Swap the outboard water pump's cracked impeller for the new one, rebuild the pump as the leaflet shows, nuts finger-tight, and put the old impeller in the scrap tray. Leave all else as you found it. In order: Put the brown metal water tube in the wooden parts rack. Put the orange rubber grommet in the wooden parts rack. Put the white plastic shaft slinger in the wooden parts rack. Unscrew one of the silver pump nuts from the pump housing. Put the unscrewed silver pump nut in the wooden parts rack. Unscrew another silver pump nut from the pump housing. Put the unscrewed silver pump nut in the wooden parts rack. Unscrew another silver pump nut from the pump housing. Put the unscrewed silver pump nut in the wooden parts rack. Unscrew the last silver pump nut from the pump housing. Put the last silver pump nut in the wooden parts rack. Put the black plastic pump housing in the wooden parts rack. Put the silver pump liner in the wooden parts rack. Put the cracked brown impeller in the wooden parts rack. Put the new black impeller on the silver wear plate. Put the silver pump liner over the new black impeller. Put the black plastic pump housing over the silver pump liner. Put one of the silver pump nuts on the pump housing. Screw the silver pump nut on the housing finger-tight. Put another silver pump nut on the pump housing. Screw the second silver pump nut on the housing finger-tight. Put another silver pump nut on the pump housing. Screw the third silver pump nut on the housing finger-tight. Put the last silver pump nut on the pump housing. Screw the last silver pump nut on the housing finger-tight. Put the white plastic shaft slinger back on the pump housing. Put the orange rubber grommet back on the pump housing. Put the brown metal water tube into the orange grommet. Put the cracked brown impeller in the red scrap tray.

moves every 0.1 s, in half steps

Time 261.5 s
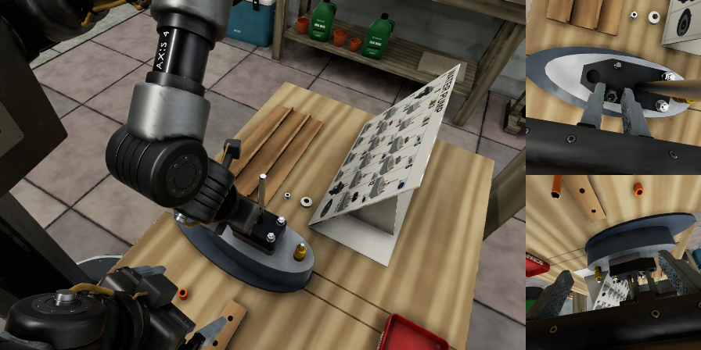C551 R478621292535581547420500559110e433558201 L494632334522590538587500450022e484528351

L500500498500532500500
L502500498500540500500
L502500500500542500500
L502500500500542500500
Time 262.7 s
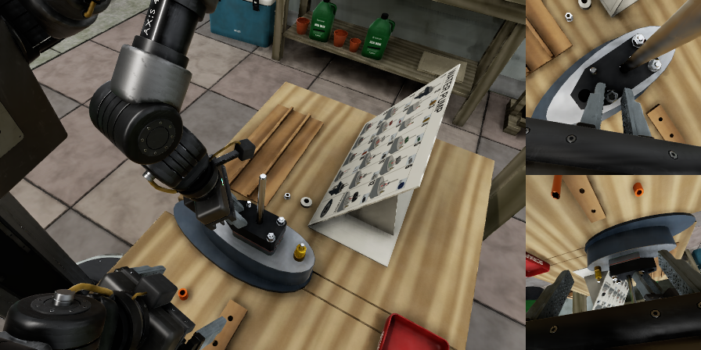C551 R478621292535581548420500559110e433558201 L494632333543590509520500402022e485524360

L500500498500542500500
L500500500500542500500
L498500500500544500500
L498500498498542500500
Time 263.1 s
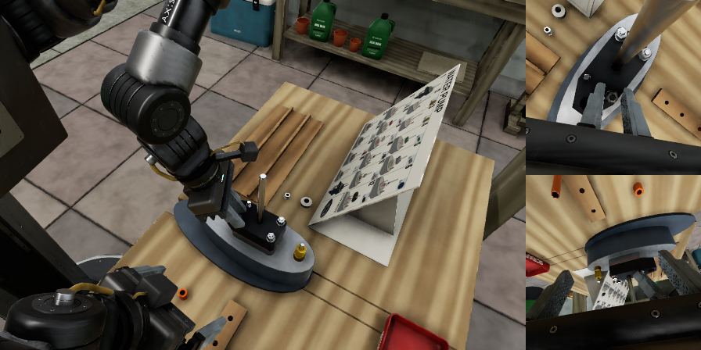C551 R478621292535581547420500559110e433558201 L494632332543590496490500401022e489526369

L500500498500542500500
L500500500500542500500
L498500500500542500500
L498500500498542500500
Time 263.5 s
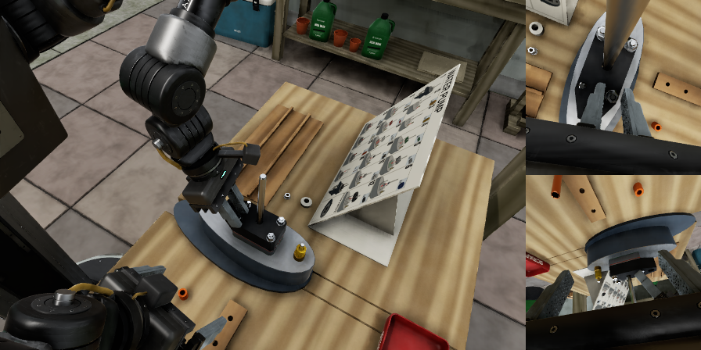C551 R478621292535581547420500559110e433558201 L494632332540590483461500408022e492530382

L498500500500542500500
L498500500500542500500
L498500500500542500500e501522571
L500500498500542500500
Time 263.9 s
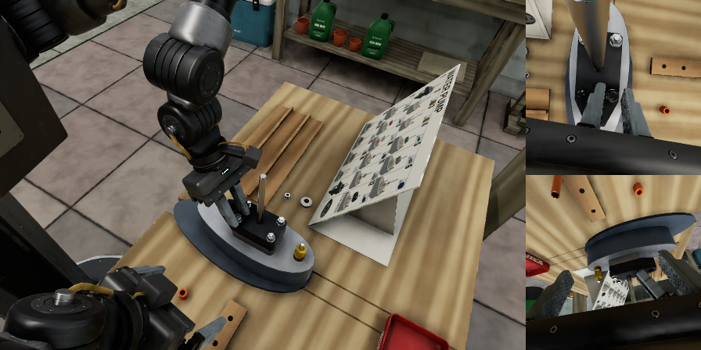C551 R478621292535581547420500559110e433558201 L494632332534590472436500423022e494535396

L500498498500542500500
L498498498500544500500
L498500500498540500500
L498500500498526502500
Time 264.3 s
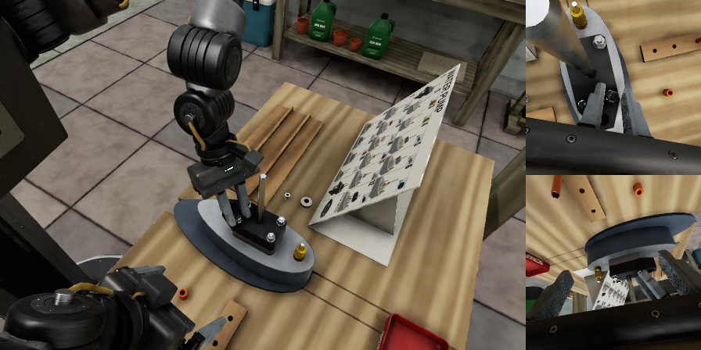C551 R478621292535581547420500559110e433558201 L494632332524590464416501445022e493540409

hold
L500500500500502500500
hold
hold
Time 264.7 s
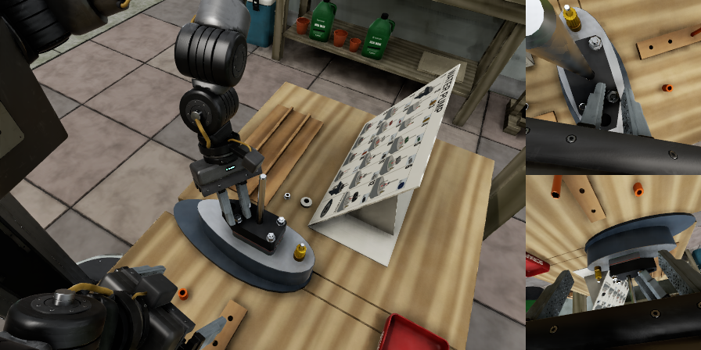C551 R478621292535581547420500559110e433558201 L494632332522590462414500449022e493541411

L500500502500500500478
hold
hold
hold
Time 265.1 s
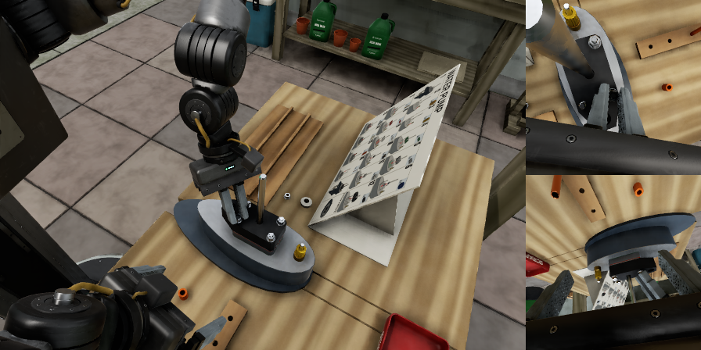C551 R478621292535581547420500559110e433558201 L493632332522590462414500449012e493541411

hold
hold
L502500500500490500500
L502500500500474500500
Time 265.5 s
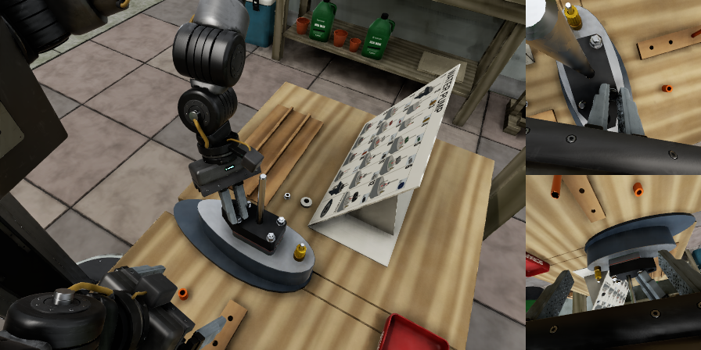C551 R478621292535581547420500559110e433558201 L493632332524590463416500446012e493541410

L502500500500462500500e506472446
L504500501500458500500
L504500501500458500500
L502500500500458500500
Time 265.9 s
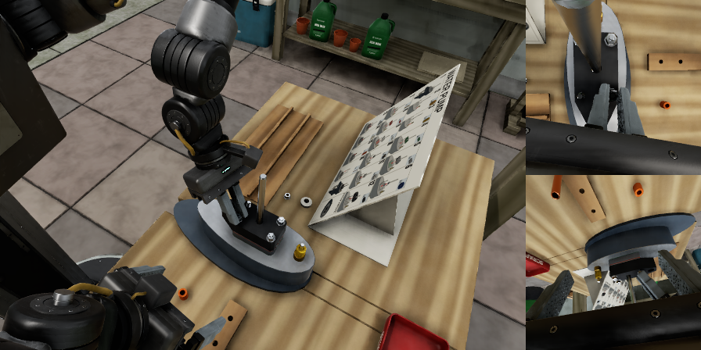C551 R478621292535581547420500559110e433558201 L494632332533590471435500424012e494535399

L502500500500458500500
L502500500500458500500
L504500501500458500500
L504500501500458500500e485474427
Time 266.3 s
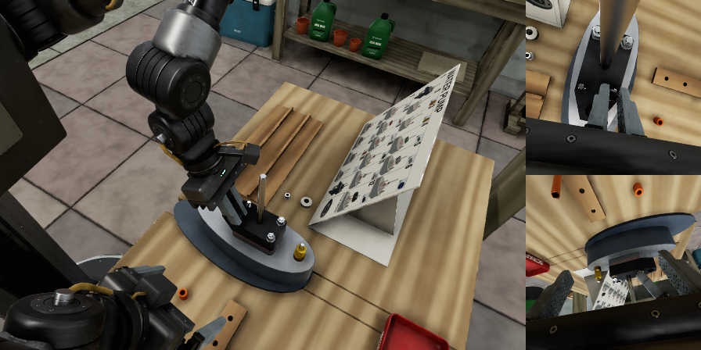C551 R478621292535581547420500559110e433558201 L494632332540590482461500408012e493531385

L504500501500458500500
L502498502500458500500
L502498502500458500500
L502500502502456498500
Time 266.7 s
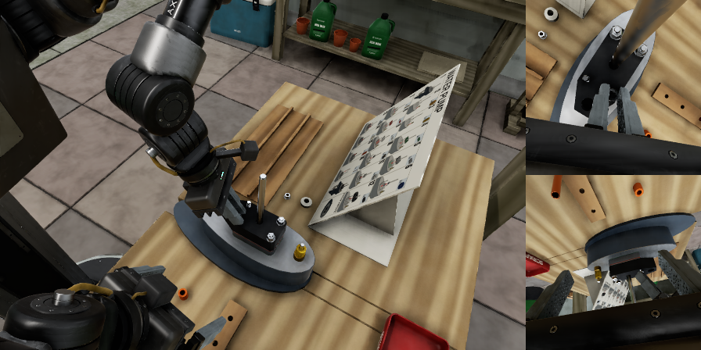C551 R478621292535581547420500559110e433558201 L494632333543590495489499401012e490526372

L502500502502456498500
L502498502500458500500
L502498502500458500500
L502498502500458500500
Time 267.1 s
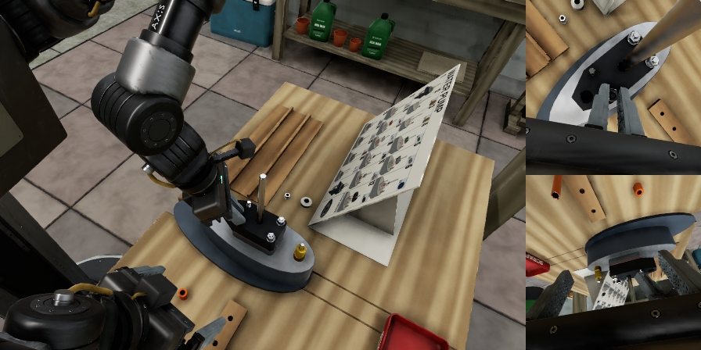C551 R478621292535581547420500559110e433558201 L494632333543590508519500402012e487525363

L502498502500458498500
L502498502500458500500
L500500502500458500500e490498474
L499500504500458500500
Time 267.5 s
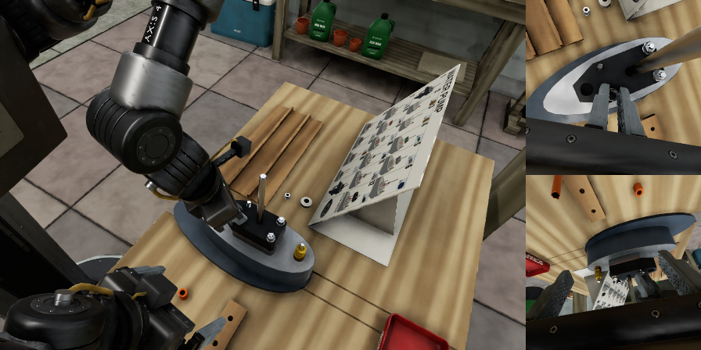C551 R478621292535581547420500559110e433558201 L494631333539590520547500412012e486525358

L499500504500458500500
L499500504502458500500
L499500504502458500500
L500500502500458500500
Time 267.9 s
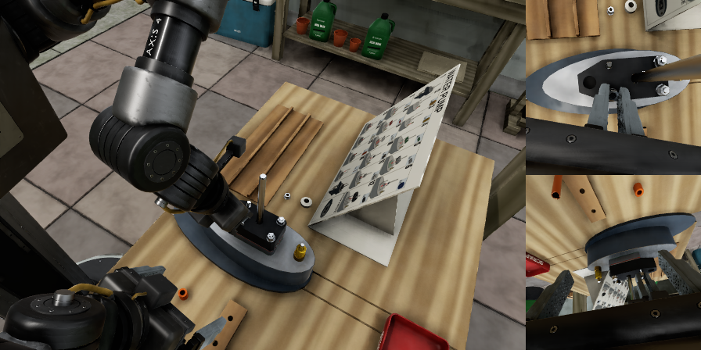C551 R478621291535581547420500559110e433558201 L494631334531590531571500430012e485527354

L500500502500458500500
L498500502500458500500e490496484
L498500502500466500500e485486481
hold
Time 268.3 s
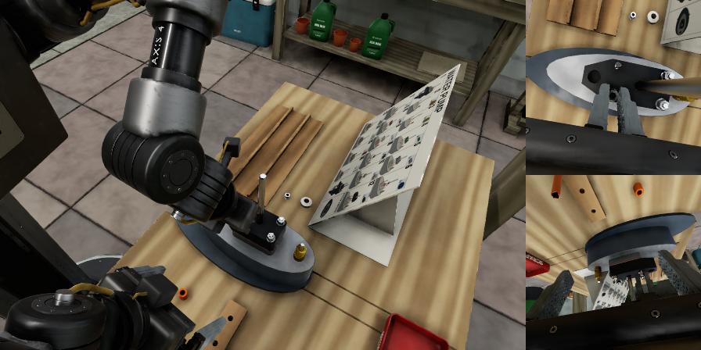C551 R478621291535581547420500559110e433558201 L493631334521590538587500450012e483527351

hold
L500500502500500500500
hold
hold
L500496502
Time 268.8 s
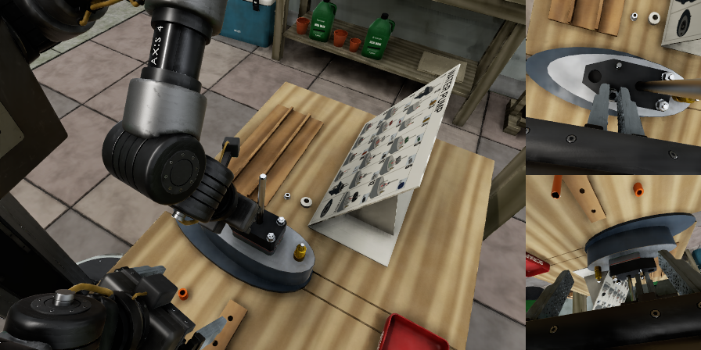C551 R478621292535581547420500559110e433558201 L493631334521590538587500451012e483526351

L500492500
L500492500
L500492500
L500492500
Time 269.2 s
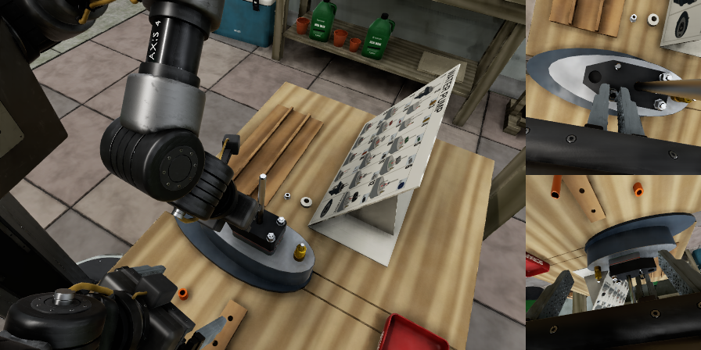C551 R478621292535581547420500559110e433558201 L493630334521590538587500451012e483525351

L500492500
L500492500
L500492500
hold
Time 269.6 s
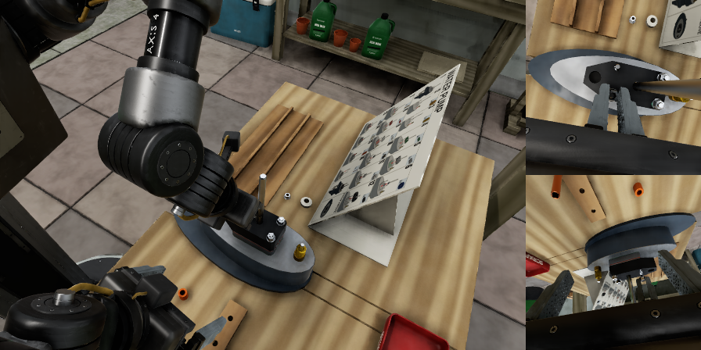C551 R478621292535581547420500559110e433558201 L493628334521590538587500451012e482524352

hold
hold
L491498503497514504500
L485496508495530507500
L482492513493538509500
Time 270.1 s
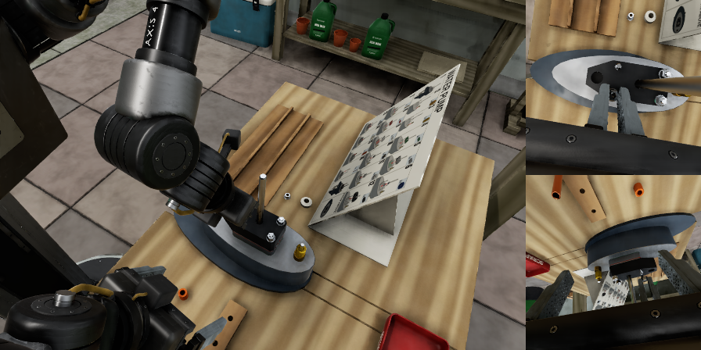C551 R478621291535581548420500559110e433558201 L492628334523591535582501442012e483522354

L483492518493538509500
L487492518495538507500
L491494517495538505500e500482538
L495496517495538505500
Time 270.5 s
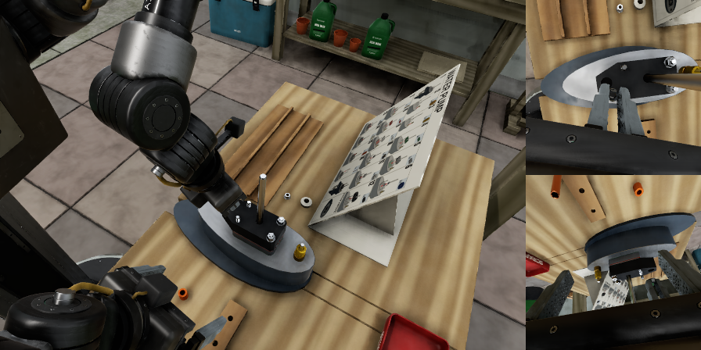C551 R478621292535581547420500559110e433558201 L489626338526593524563502423012e484519363

L499496520495538505500
L505496523495538503500
L509498524496538501500
L509502522496538499500
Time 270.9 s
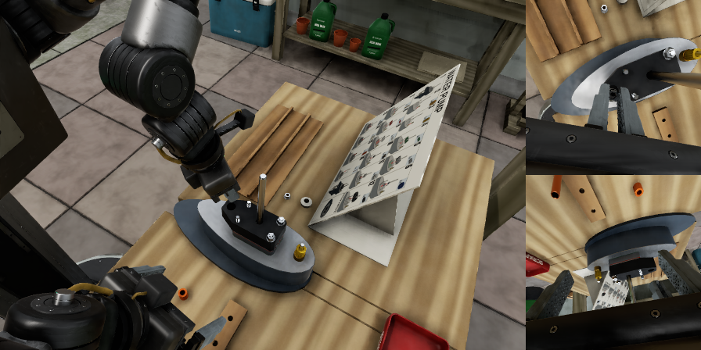C551 R478621292535581547420500559110e433558201 L490626342529595514540501408012e485518374

L509502520498538500500e516514557
L509502522498538500500e520524568
L511502522496538497500
L515502523497538495500
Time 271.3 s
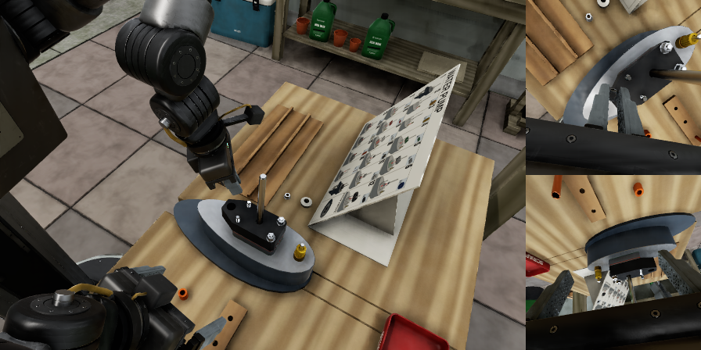C551 R478621292535581548420500559110e433558201 L492626346532595503514499401012e489521387

L515500522499538496500
L513498520499538496500
L513498518499538494500
L513500518497538491500
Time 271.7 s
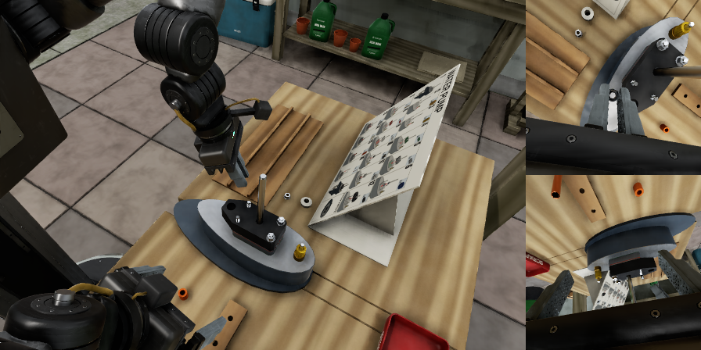C551 R478621292535581547420500559110e433558201 L495626350534594493487498401012e489525400

L515502519497538491500
L515500519500538490500
L515500521500538490500
L518504529499532492500
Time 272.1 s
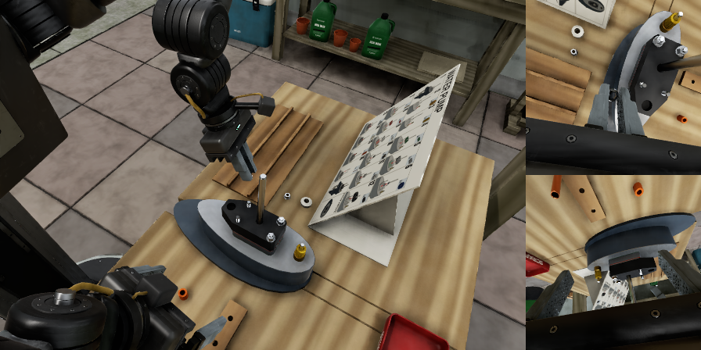C551 R478621292535581547420500559110e433558201 L498626354537591483461499408012e488531416

L524510538499524494500
L535518548
L544528553500504498500e475564581
L553540553
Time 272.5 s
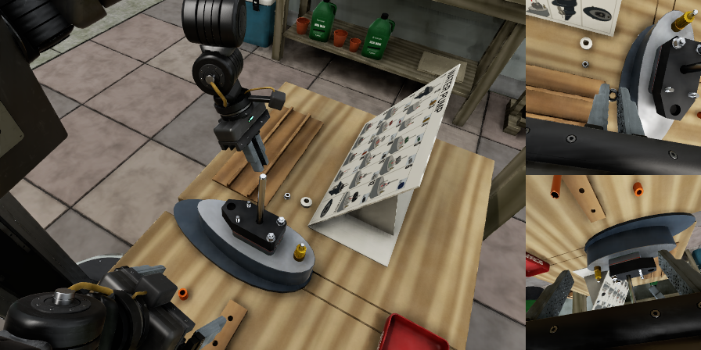C551 R478621292535581547420500559110e433558201 L505630363538590478451500413012e484542433

L554546547
L554546543
L554544541
L555546539
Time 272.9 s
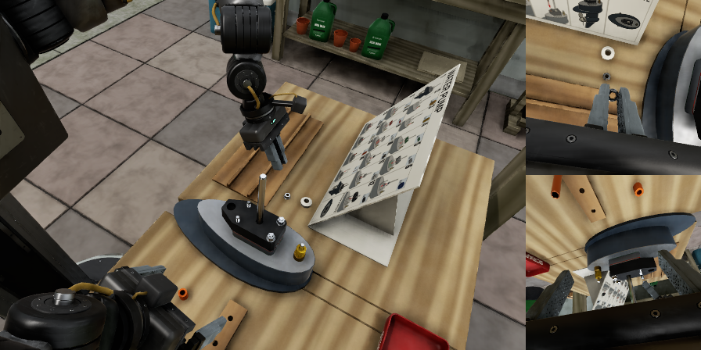C551 R478621292535581547420500559110e433558201 L516639372538590479451500413012e480552443

L553552534
L548562528
L539568522
L522570514
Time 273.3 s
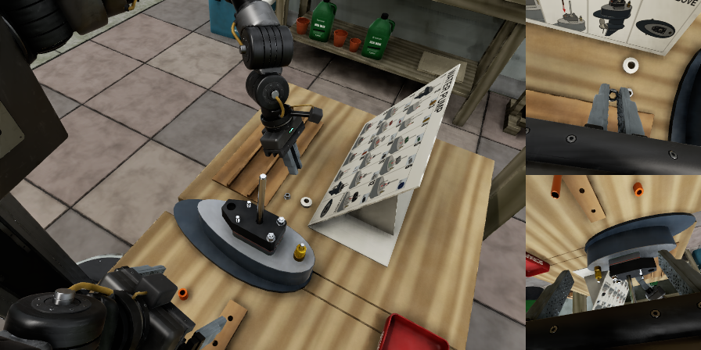C551 R478621292535581547420500559110e433558201 L526651378538590479451500413012e480560445

L509566505
L500556500
L500544500
L498528498
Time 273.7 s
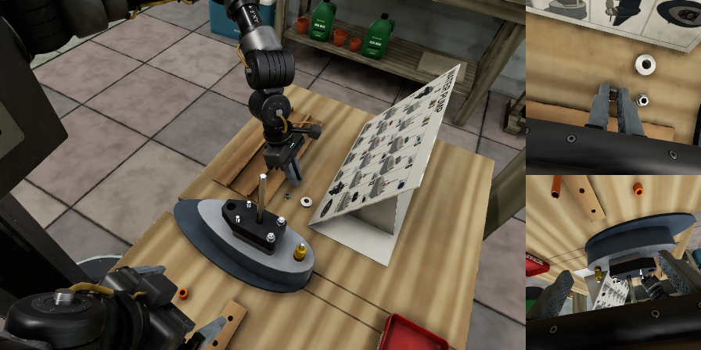C551 R478621292535581547420500559110e433558201 L528663379538590479451500413012e481567443

L500514498
hold
hold
hold
L500502500500500500514
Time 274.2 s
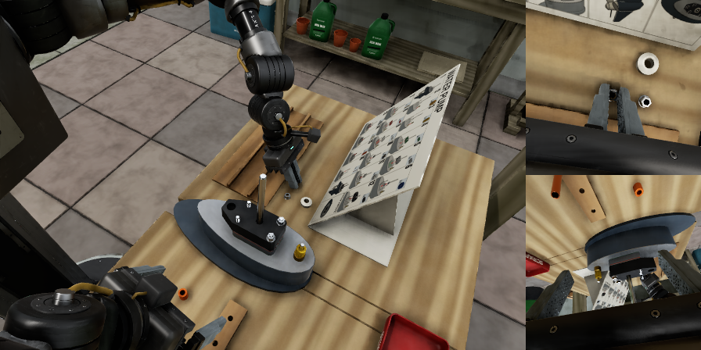C551 R478621292535581547420500559110e433558201 L528665379538590479451500413012e482568443

L500502500500500500511
hold
hold
hold
